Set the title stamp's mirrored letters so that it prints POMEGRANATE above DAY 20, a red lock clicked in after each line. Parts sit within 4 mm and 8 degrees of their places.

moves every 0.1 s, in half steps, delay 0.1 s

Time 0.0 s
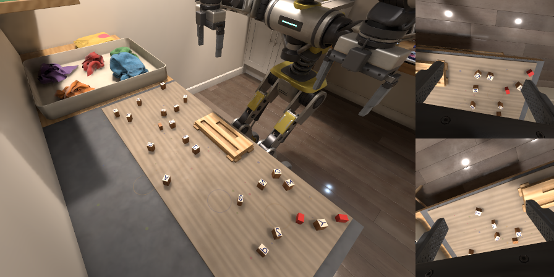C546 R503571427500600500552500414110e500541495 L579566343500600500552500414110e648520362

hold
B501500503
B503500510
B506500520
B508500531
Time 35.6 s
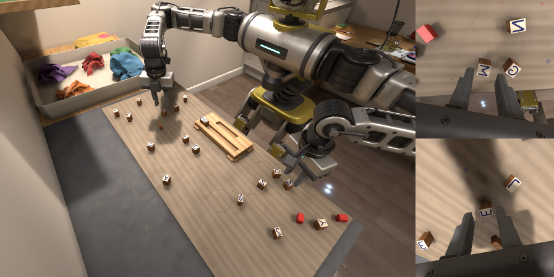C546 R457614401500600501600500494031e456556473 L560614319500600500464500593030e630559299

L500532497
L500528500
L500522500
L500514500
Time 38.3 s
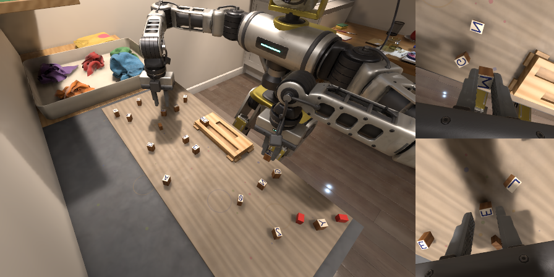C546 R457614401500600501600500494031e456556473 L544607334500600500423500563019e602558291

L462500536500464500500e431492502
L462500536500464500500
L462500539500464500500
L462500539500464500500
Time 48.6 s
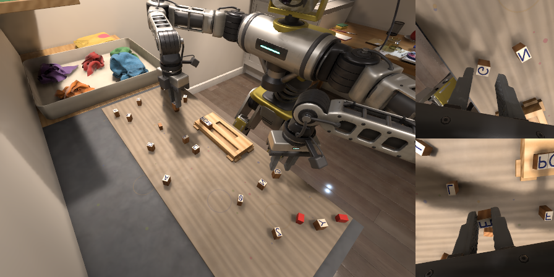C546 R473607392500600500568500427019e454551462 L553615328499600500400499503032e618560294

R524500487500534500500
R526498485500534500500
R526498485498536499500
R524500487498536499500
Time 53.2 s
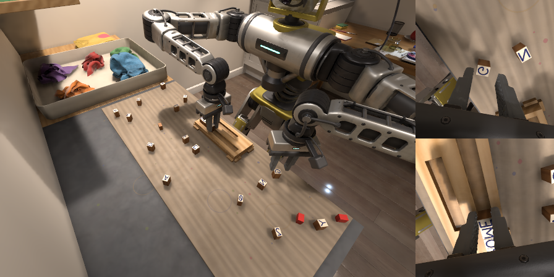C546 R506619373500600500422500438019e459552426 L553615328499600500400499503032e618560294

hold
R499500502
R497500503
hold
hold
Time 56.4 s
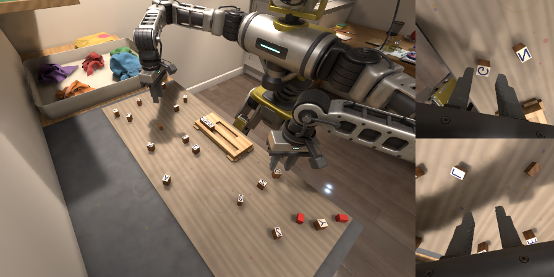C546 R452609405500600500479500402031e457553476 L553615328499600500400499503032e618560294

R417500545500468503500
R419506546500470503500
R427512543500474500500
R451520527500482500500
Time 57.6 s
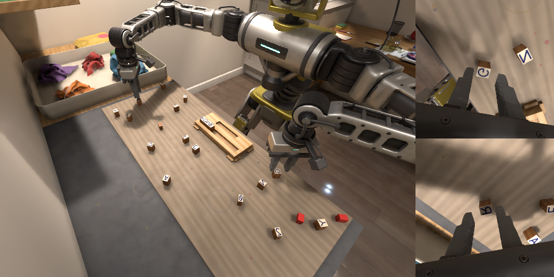C546 R429614418500600501508501400031e460556483 L554616327499600500400499502032e618560294

L503530500
L500522500
L500514500
hold
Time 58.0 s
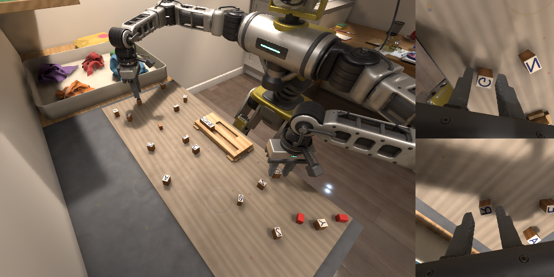C546 R429614418500600501508501400031e460556483 L554622327500600500400500501032e619562294

L500502500
hold
L500500500498500499468
hold
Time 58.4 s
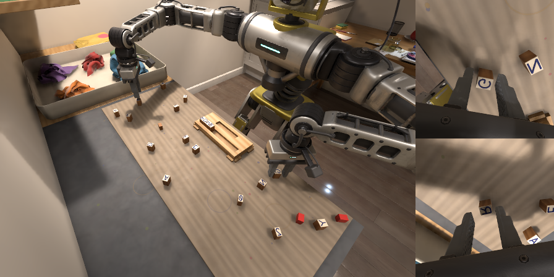C546 R429614418500600501508501400031e460556483 L554622327500600500400500501027e619562294

L500500500500500500500
hold
hold
hold
L500488500
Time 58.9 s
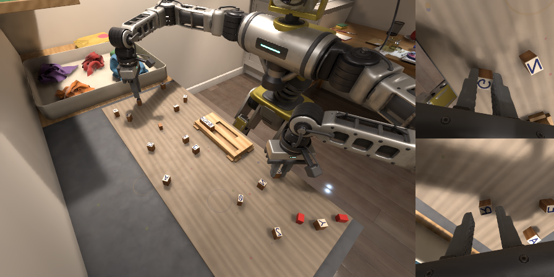C546 R429614418500600501508501400031e460556483 L554622327500600500400500501019e618562294

L500474500
L499460502
L495452503500498500500
L483450514500494500500
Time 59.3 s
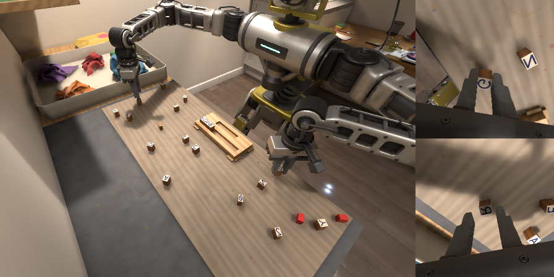C546 R429614418500600501508501400031e460556483 L554617327500600500400500501019e618561294

L468456528500488500500
L451470545501480498500
L439486556501474498500
Re500502500 L433494561500470500500e380490496
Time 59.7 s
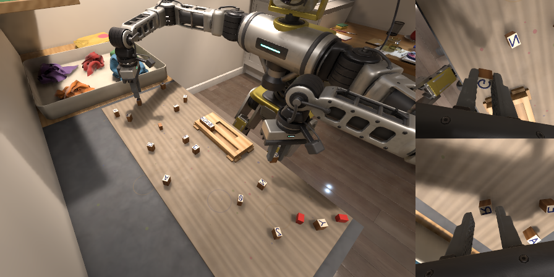C546 R430614418500600501508501400031e460556483 L547608333500600500400500491019e606558291

L433498564500470500500
L433498564502470501500
L432500565502470501500
L430500564500470503500
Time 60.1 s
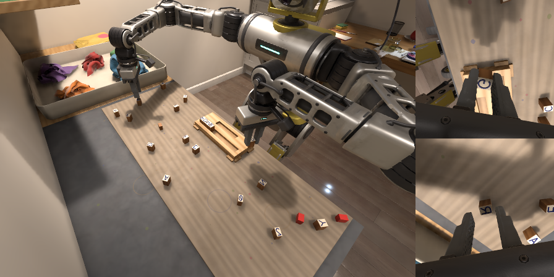C546 R429614418500600501508501400031e460556483 L533607347501600500405500469019e579557292

L430500564499472502500
L431502562500472500500
L436506561502472501500
L446518551502476501500e440504540
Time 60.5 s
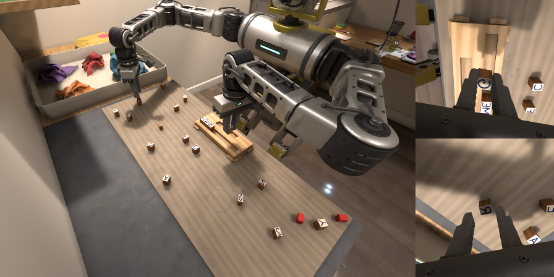C546 R429614418500600501508501400031e460556483 L518607361501600499414500449019e557556302

L461530537502482501500
L478534520
L492530506
L500514500
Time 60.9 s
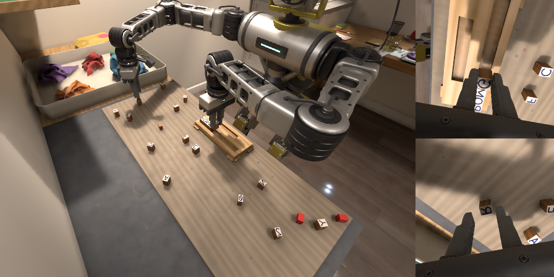C546 R429614418500600501508501400031e460555483 L509613370500600500422500438019e547559309

L501504498
hold
hold
L500502500
L500504500
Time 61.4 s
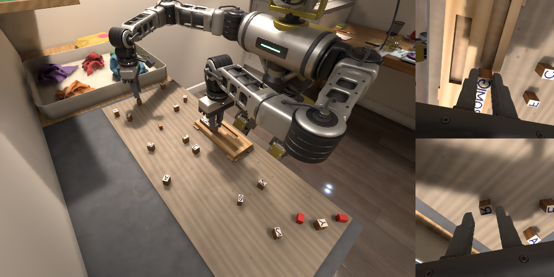C546 R429614418500600501508501400031e460555483 L509615370500600500422500438019e547560309

L497508500
L497508500
L500506500
L500506500
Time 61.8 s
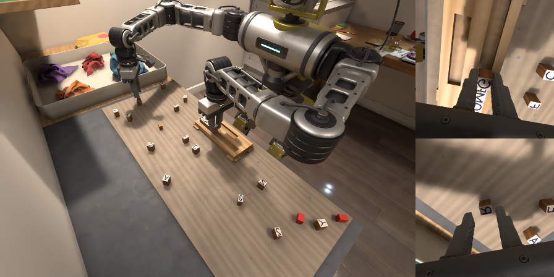C546 R429614418500600501508501400031e460555483 L508616370500600500422500438019e547561309

L500506500
L500508500
L500500500
L500494500
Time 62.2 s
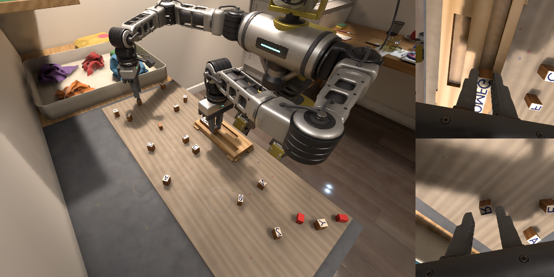C546 R429614418500600501508501400031e460555483 L508617370500600500421500438019e547561309

hold
hold
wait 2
L500502500
hold
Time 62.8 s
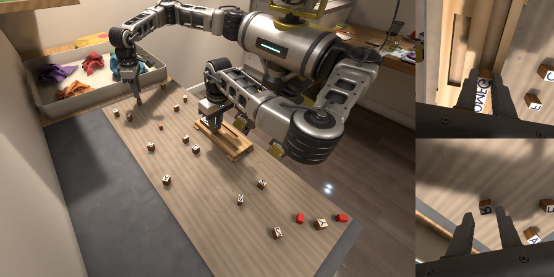C546 R429614418500600501508501400031e460555483 L508617370500600500421500438019e547561309

L500504500
L500504500
L500504500
L500504500
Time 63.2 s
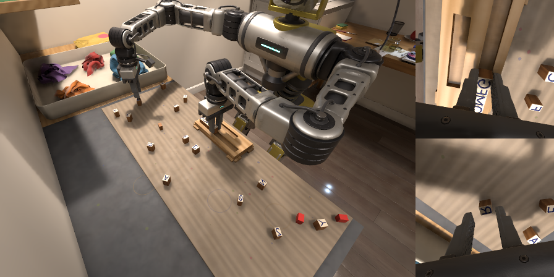C546 R429614418500600501508501400031e460555483 L508618370500600500421500438019e547561309

L500506500
hold
L500504500
L500504500
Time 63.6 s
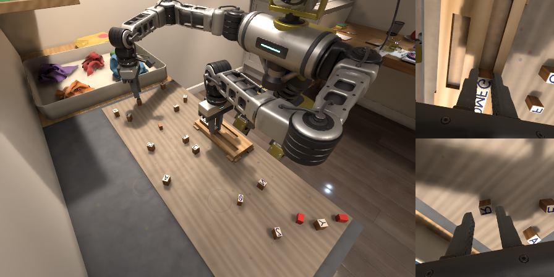C546 R429614418500600501508501400031e460555483 L508618370500600500421500438019e547562309

L500504500
L500504500
L500506500
hold
L500504500
hold
L500504497
L498504499
L499504502
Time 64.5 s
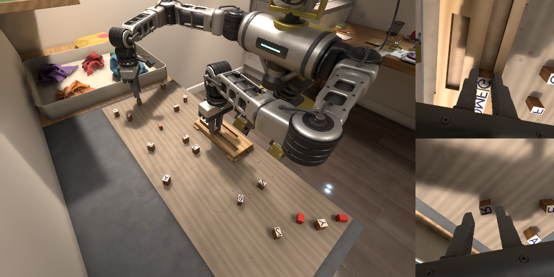C546 R430614418500600501508501400031e460555483 L508619370500600501421500438019e547562309

L502504501
hold
L503504500
hold
L503504497
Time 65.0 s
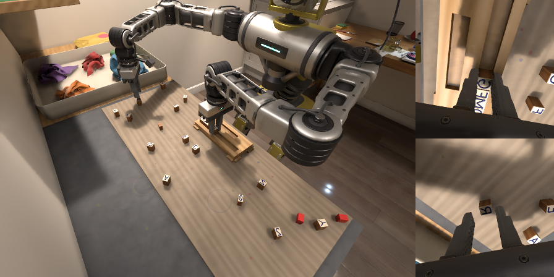C546 R429614418500600501508501400031e460555483 L508619370499600500421500438019e547562309

L503504497498498499500
L501504496
L498504496
L497504497
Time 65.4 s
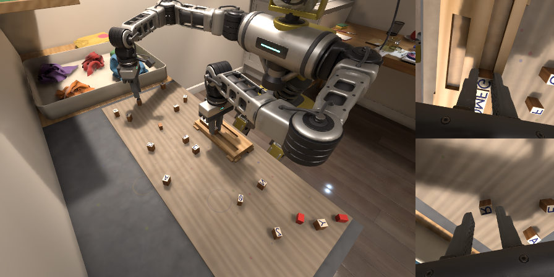C546 R429614418500600501508501400031e460555483 L508619370500600500422500438019e547562309

hold
L496504499
L494504500
L496504502
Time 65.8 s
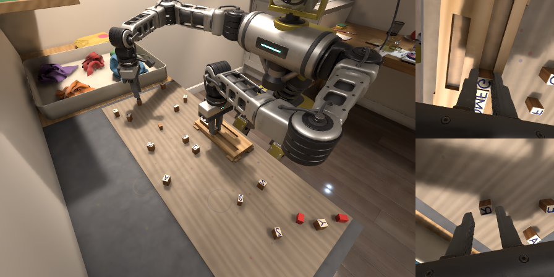C546 R430614418500600501508501400031e460555483 L508619370500600500422500438019e547562309

hold
L497502503
hold
L502504501
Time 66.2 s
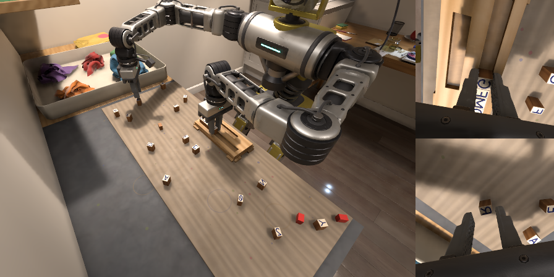C546 R429614418500600501508501400031e460555483 L508619371500600500422500437019e546562310

L503504500
L504504498
L505504497
L507504495
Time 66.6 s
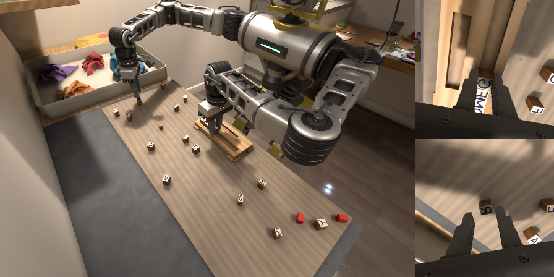C546 R429614418500600501508501400031e460555483 L508619370499600500422499437019e547562309

L504504495
L502504494
L501504496
L497504497
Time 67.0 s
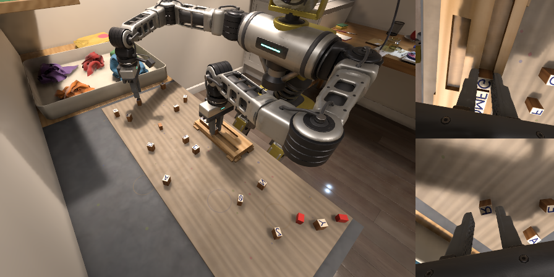C546 R429614418500600501508501400031e460555483 L509619370499600500422500438019e547563309

L496504499
L494504500500500500500
hold
L495504503
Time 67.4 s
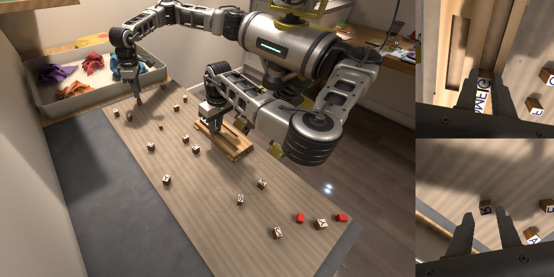C546 R430614418500600501508501400031e460555483 L508619370500600500422500438019e547562309

L495504503
L495504503
L497504500
L500502500
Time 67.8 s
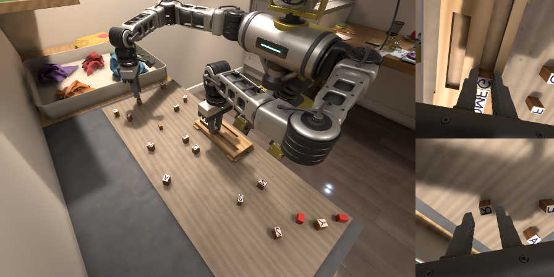C546 R430614418500600501508501400031e460555483 L508619370500600500422500438019e547563309

L500502497500502500500
L500504497500504500500
L501504498
L503504497500496500500
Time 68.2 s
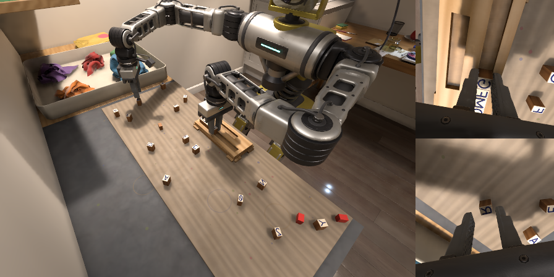C546 R429614418500600501508501400031e460555483 L508619370500600501421500439019e547563309

L503504497498492499500
L503504497
L503504497498502499500
L501504496500508500500
